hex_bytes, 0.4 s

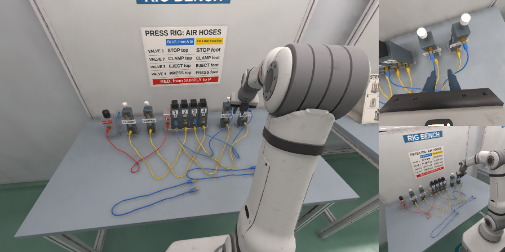R 242 441 637, 5 91 42, 99 0 -12, 28. Base. Head -6 40. Camera 1431, 0 64 77, 100 0 0

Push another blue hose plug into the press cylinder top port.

61292F75968A812B3EBF1800800800800800
